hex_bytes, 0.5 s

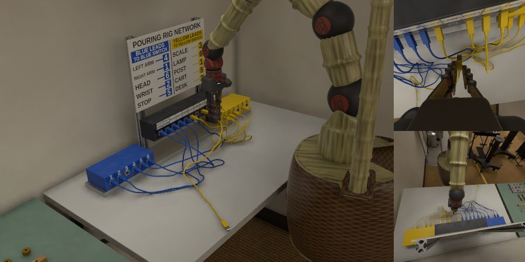R 37 708 1549, 0 100 0, 76 0 64, 14. Base. Camera 864, -2 44 90, 100 6 0

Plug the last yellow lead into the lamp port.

A9881083E8137F760AF0D800800800
